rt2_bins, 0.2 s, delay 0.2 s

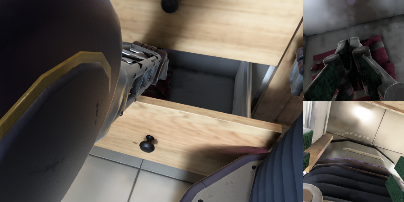R 347 53 346, 0 0 -100, 0 -100 0, 112. L 529 411 159, 71 11 -70, 12 -99 -4, 2. Camera 26 261 616, 62 21 -75, 29 -96 -2

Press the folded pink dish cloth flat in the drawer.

0 128 128 128 128 128 128 0 126 148 122 141 139 120 255
